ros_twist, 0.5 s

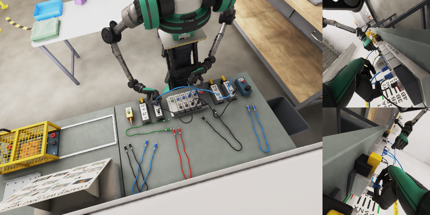R 326 -282 75, 97 9 -24, -9 100 2, 2, tips 14 34 107, 18 57 108, 6 45 63, -11 43 56, -22 42 51. L 294 0 109, 95 -27 -15, 28 96 -2, 12, tips 17 -28 107, 17 -66 108, 7 -43 74, -10 -40 66, -21 -39 60. Base. Camera 832 -292 992, -46 3 -89, 25 96 -9

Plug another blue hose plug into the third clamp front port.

right_twist: {linear: {x: 0.000, y: 0.001, z: 0.019}, angular: {x: 0.00, y: 0.00, z: 0.00}}
right_gripper: {position: 0.000}
right_thumb: {thumb_x: -0.003, thumb_y: 0.000, thumb_z: -0.002}
right_index: {index_x: -0.001, index_y: -0.001, index_z: 0.001}
right_middle: {middle_x: 0.000, middle_y: 0.000, middle_z: 0.000}
right_ring: {ring_x: 0.000, ring_y: 0.000, ring_z: 0.000}
right_little: {little_x: 0.000, little_y: 0.000, little_z: 0.000}
left_twist: {linear: {x: 0.000, y: 0.000, z: 0.000}, angular: {x: 0.00, y: 0.00, z: 0.00}}
left_gripper: {position: 0.012}
left_thumb: {thumb_x: 0.000, thumb_y: 0.000, thumb_z: 0.000}
left_index: {index_x: 0.000, index_y: 0.000, index_z: 0.000}
left_middle: {middle_x: 0.000, middle_y: 0.000, middle_z: 0.000}
left_ring: {ring_x: 0.000, ring_y: 0.000, ring_z: 0.000}
left_little: {little_x: 0.000, little_y: 0.000, little_z: 0.000}
cmd_vel: {linear: {x: 0.000, y: 0.000}, angular: {z: 0.000}}
